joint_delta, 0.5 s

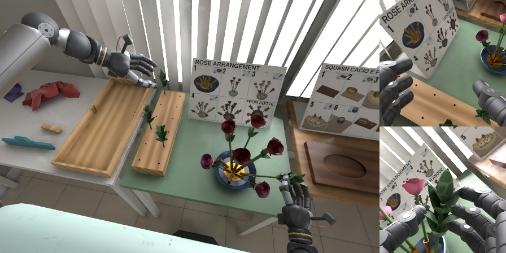R joints -43 32 -20 117 37 15 150, 401 -287 134, 100 1 0, 0 -77 -63, 29, tips 0 -30 144, 23 27 146, 0 17 147, -23 10 146. L joints 59 61 -46 91 -66 21 143, 618 248 333, 31 -74 -59, -92 -40 1, 74, tips 0 47 145, 23 -45 147, 0 -45 147, -23 -45 146. Torso joints 781. Base. Camera 125 15 739, 59 11 -80, 18 -98 0

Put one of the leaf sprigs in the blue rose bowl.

R515485488485496504490485t500505499i500497499m500495498r500498499 L500500500500500500500499t500500500i500500500m500500500r500499500 B500500500
